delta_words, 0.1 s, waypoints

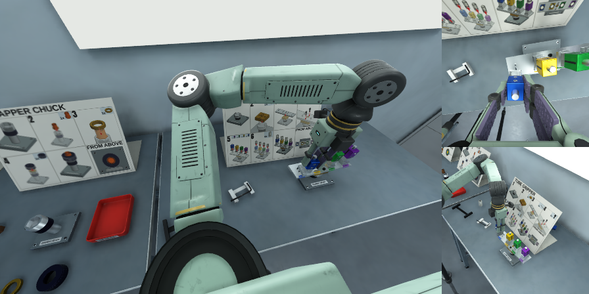R 287 374 279, 0 100 0, 100 0 6, 27. Base. Head -12 48. Camera 540, 0 74 67, 100 0 0

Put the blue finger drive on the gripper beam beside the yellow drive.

R right 1 down 6 away 23 ccw 10 close 27 E496498
